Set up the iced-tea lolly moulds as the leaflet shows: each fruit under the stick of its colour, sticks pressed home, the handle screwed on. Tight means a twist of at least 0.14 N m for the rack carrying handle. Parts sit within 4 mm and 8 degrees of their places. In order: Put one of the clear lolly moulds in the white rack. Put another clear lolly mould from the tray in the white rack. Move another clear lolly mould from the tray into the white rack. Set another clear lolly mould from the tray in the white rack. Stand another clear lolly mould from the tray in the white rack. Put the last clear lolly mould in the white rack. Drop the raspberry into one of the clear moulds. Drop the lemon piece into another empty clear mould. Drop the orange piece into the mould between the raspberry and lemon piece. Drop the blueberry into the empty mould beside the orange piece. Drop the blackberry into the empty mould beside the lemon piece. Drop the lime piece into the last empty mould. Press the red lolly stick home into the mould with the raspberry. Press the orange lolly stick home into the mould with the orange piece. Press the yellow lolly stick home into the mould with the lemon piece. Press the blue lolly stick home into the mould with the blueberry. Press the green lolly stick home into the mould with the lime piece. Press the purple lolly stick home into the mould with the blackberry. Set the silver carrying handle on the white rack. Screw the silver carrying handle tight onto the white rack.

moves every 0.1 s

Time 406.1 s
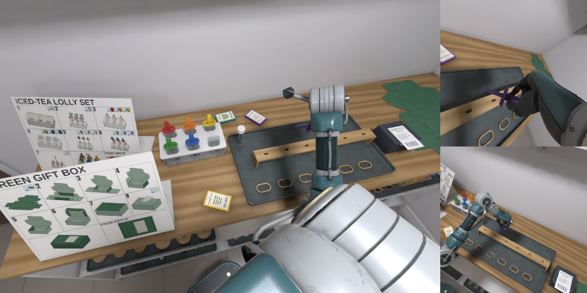C555 R580627361514599497557495582004t515533624i515560626m507545563r490543556l478542551e563628275 E466554

R471490509498482494500e510493508
R471490509497483494500
R472490508497483493500
R472490508498483493500
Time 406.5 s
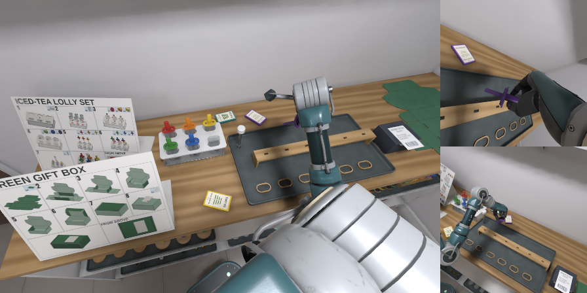C555 R568623366525597497534494594004t515533624i515560626m507545563r490543556l478542551e567625279 E466554

R472490509498483493500t503518494
R472489509497483493500
R473490508497482493500
R473489508497482494500
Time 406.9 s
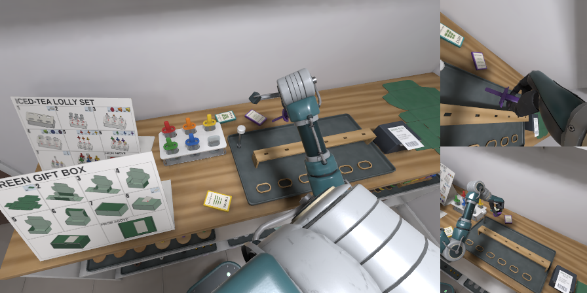C555 R557619370535594501509496600004t516533624i516560626m507545563r490543556l478542551e569622285 E466554

R473488507497483494500
R473488505498483493500
R474491503500483493500
R475494500502483494500
